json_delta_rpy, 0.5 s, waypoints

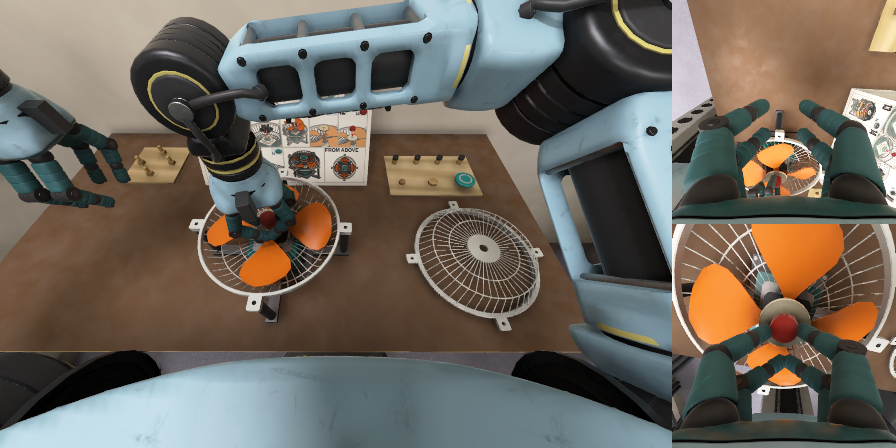R 317 114 132, 0 -1 -100, 25 -97 1, 22, tips 18 -19 129, 19 19 130, -19 5 125, -19 -4 125. L 344 349 195, 0 0 -100, 100 5 0, 30, tips 18 23 131, 19 -23 131, -19 -23 131, -19 23 131. Base. Head 0 57. Camera 122 3 443, 54 0 -84, 0 -100 0

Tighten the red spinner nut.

{"right": {"position": {"x": 8.2, "y": 19.8, "z": 0.2}, "rotation": {"roll": 0.4, "pitch": -0.3, "yaw": -71.0}, "grip": 0.06, "thumb": {"thumb_x": 0.4, "thumb_y": 31.8, "thumb_z": -17.0}, "index": {"index_x": 0.0, "index_y": -46.8, "index_z": -34.0}, "middle": {"middle_x": 0.0, "middle_y": -30.1, "middle_z": -23.5}, "ring": {"ring_x": 0.0, "ring_y": 29.6, "ring_z": -23.6}}, "left": {"position": {"x": -0.1, "y": -0.1, "z": 0.2}, "rotation": {"roll": 0.1, "pitch": 0.0, "yaw": 0.0}, "thumb": {"thumb_x": 0.0, "thumb_y": -0.1, "thumb_z": -0.7}, "index": {"index_x": 0.0, "index_y": 0.0, "index_z": -0.3}, "middle": {"middle_x": 0.0, "middle_y": 0.1, "middle_z": 0.0}, "ring": {"ring_x": 0.0, "ring_y": 0.0, "ring_z": 0.1}}}
